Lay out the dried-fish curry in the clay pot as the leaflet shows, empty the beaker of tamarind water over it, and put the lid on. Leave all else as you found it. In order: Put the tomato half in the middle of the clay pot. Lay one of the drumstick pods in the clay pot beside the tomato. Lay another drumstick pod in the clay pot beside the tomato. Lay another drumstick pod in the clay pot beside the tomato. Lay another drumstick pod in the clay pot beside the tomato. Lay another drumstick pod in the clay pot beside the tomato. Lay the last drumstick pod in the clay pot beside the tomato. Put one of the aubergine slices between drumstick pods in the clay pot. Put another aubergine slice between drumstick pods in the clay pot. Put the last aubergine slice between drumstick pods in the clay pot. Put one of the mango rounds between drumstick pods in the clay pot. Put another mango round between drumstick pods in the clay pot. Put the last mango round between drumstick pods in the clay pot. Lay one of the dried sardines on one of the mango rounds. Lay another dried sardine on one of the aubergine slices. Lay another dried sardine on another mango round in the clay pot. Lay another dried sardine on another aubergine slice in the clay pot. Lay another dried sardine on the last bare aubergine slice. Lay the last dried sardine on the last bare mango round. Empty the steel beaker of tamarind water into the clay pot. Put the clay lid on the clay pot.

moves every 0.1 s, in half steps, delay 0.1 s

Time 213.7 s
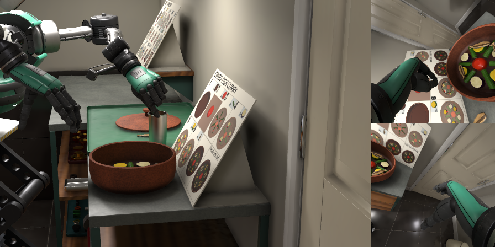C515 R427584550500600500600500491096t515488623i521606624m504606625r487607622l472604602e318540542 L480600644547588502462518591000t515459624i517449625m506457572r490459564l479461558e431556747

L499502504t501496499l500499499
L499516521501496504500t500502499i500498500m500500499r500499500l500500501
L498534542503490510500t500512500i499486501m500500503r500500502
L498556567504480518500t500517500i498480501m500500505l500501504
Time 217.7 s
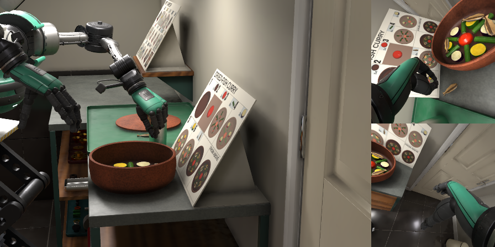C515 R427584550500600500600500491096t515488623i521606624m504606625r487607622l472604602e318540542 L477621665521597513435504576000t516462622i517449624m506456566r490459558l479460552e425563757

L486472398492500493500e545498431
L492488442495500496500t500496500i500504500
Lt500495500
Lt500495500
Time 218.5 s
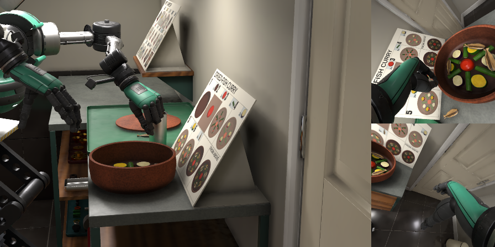C515 R427584550500600500600500491096t515488623i521606624m504606625r487607622l472604602e318540542 L475614647525597507436511576000t515462625i516446626m506456574r490460566l479461559e432561745

L507530585496496518500
L508536600497496520500t500506500i500495499
L510536601497496522500e446504564
L509532585496496518500e457496547
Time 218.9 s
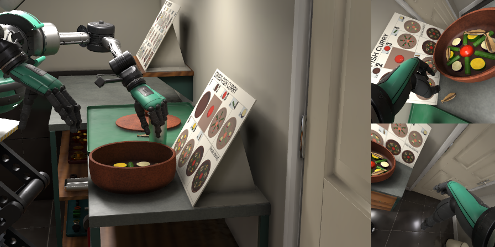C515 R427584549500600500600500491096t515488623i521606624m504606625r487607622l472604602e318540542 L476620662515599506433505574019t515477625i515429626m506456574r490460566l479461559e425563757

L507524566498498512500e464498536
L504514539500498506500
L502504518
hold
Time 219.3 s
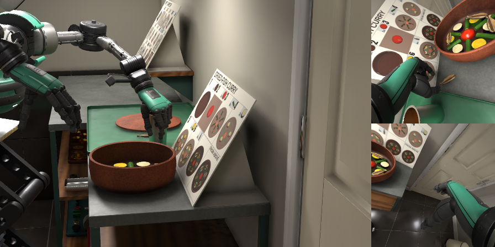C515 R427584549500600500600500491096t515488623i521606624m504606625r487607622l472604602e318540542 L477625676506600505431501573020t515477625i515429626m506456574r490460566l479461559e417563765

hold
hold
L492514491
L487530483498500499500
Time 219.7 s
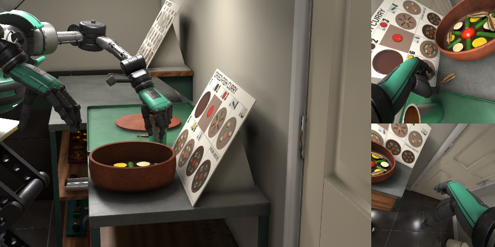C515 R427584549500600500600500491096t515488623i521606624m504606625r487607622l472604602e318540542 L478625677505600505431500572020t515477625i515429626m506456574r490460566l479461559e417563765

L484544478496500499500
L486548478
L490548486
L496542494
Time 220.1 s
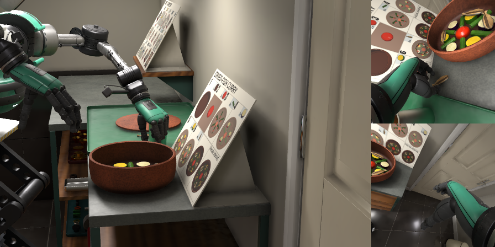C515 R427584549500600500600500491096t515488623i521606624m504606625r487607622l472604602e318540542 L475634673506600503431502572020t515477625i515429626m506456574r490460566l479461559e418567763

L499532497
L498522499
L500512500
hold
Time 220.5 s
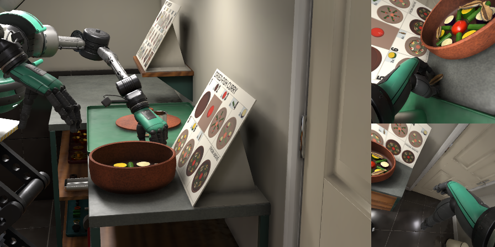C515 R427584549500600500600500491096t515488623i521606624m504606625r487607622l472604602e318540542 L474640672506600503431502572020t515477625i515429626m506456574r490460566l479461559e419570762

hold
Lt500495500i500503500
Lt500493500i500505500
Li500505500
Lt500493499i500506500
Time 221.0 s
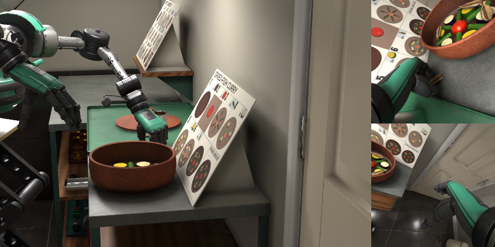C515 R427584549500600500600500491096t515488623i521606624m504606625r487607622l472604602e318540542 L474640672506600503431502572018t515476625i515431626m506456574r490460566l479461559e419570762

Lt500493499i500505500
L500502500i500506500
Lt500496500i500506500
Lt500498499i500504499
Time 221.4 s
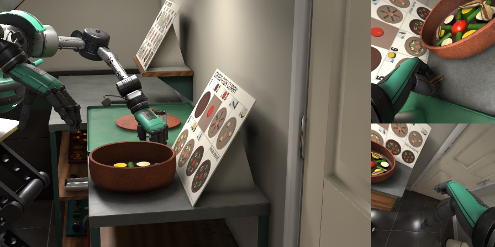C515 R427584549500600500600500491096t515488623i521606624m504606625r487607622l472604602e318540542 L474640672506600503431502572009t515470624i515437626m506456574r490460566l479461559e419570762

Lt500494498i501508497m500500498r500500498l500500498
Lt501492497i502509496m500500497r500500497l501500497
Lt501490497i502509497m500500497
Lt501491498i501508498m500500497r500500497l501499497
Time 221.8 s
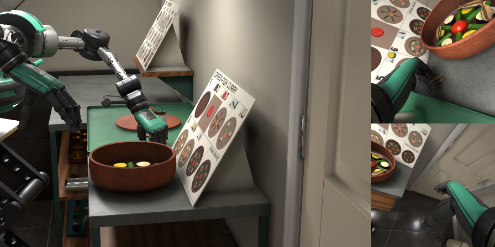C515 R427584549500600500600500491096t515488623i521606624m504606625r487607622l472604602e318540542 L474640672506600503431502572008t515470624i515439625m506456573r490460564l479461558e419570762

Lm500500497r500500497
Lm500500497l500500498
Lm500500497r500500497l500500498
hold
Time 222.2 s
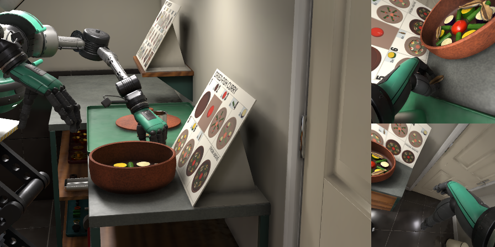C515 R427584549500600500600500491096t515488623i521606624m504606625r487607622l472604602e318540542 L474640672506600503431502572007t515469624i515439625m506456568r491460560l479460554e419570762

L502498501m500500497r500499497l500499498
L502494501
L500488500t501491498m500500497l500499498
L500482500m500500497r499499499
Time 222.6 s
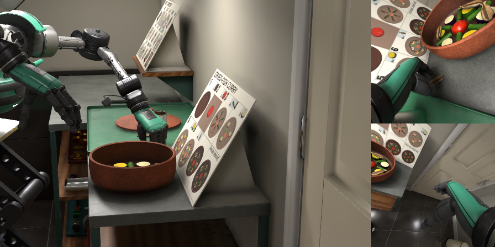C515 R427584549500600500600500491096t515488623i521606624m504606625r487607622l472604602e318540542 L475640672506600503431502572007t515469624i515439625m507456565r491459557l479459552e419570762

L500480500
L500480500e499486504
L500484500m500499500r500498499l500499500e499490504
L500490500e499492502
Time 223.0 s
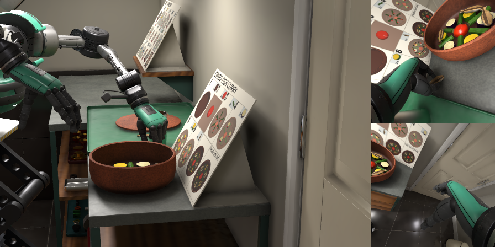C515 R427584549500600500600500491096t515488623i521606624m504606625r487607622l472604602e318540542 L475636672506600503431502572007t515469624i515439625m507456563r490459556l478459551e419569762

L498498499500500500500
hold
hold
hold
hold
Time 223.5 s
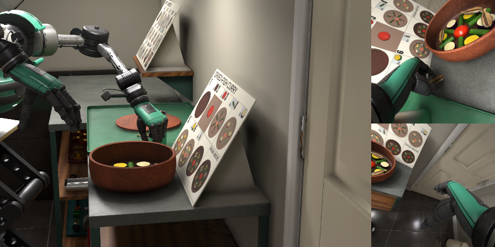C515 R427584549500600500600500491096t515488623i521606624m504606625r487607622l472604602e318539542 L474635672506600503431502572008t515469624i515439625m507455563r490457556l478458551e419568763

L500490500
L500476500
L500460500
L501448498498500499500
L499436489499500497500
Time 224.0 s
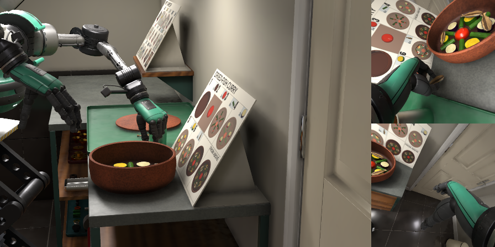C515 R427584549500600500600500491096t515488623i521606624m504606625r487607622l472604602e318539542 L474630672506600503431502572008t515469624i515439625m507455563r490457556l478458551e418565763

L498428476497502497500
L496428450495502496500e522474480
L495438422494502494500e539478460
L492456394494504494500e555486436
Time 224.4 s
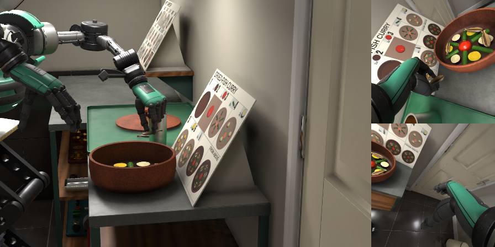C515 R427584550500600500600500491096t515488623i521606624m504606625r487607622l472604602e318539542 L474618667509600500431506573008t515469624i515439625m507455563r490457556l478458551e420562762

L491474377492504493500e561498419
L491492366491504490500e561508407
L489508365491504490500e555518400
L490522374490504492500e544528401
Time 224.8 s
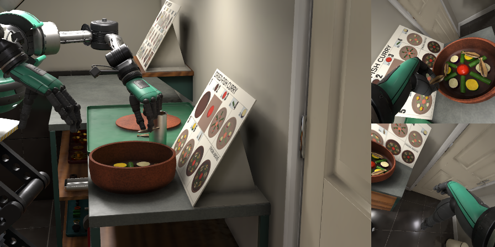C515 R427584549500600500600500491096t515488623i521606624m504606625r487607622l472604602e318540542 L473611643513599495434513574008t515469624i515439625m507455563r490457556l478458551e432561747

L492528387490504492500e532530407
L494528411
L494524437496502494500
L497516465
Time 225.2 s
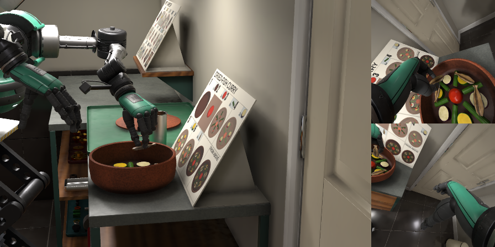C515 R427584549500600500600500491096t515488623i521606624m504606625r487607622l472604602e318540542 L471616620517598490437519575008t515469624i515439625m507455563r490457556l478458551e439566728

hold
hold
hold
hold
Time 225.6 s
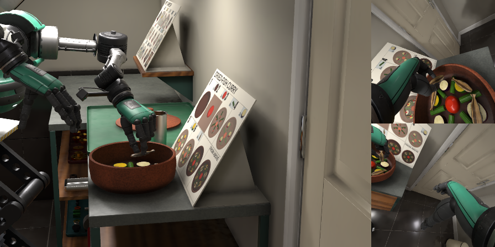C515 R427584549500600500600500491096t515488623i521606624m504606625r487607622l472604602e318540542 L471618615519598489437521575008t515469624i515439625m507455563r490457556l478458551e440568724

hold
L510520495
L520542492
L518556491
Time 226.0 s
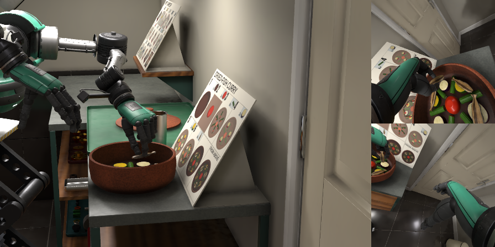C515 R427584549500600500600500491096t515488623i521606624m504606625r487607622l472604602e318540542 L472621615519598489437521575008t515469624i515439625m507455563r490457556l478458551e440568723

L510554495
L503542497e498518493
L502530501t500493498i501507498
L500518500t500498499i500502499
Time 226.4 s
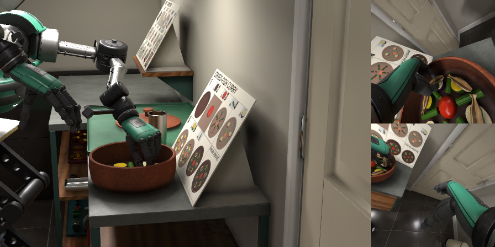C515 R427584549500600500600500491096t515488623i521606624m504606625r487607622l472604602e318540542 L474631614519598489437521575008t515469624i515439625m507455563r490457556l478458551e439574721

L500510500t500501500i500499500
L500504500t500501500i500499500
Lt500502500i500498500
Lt500502500i500498500
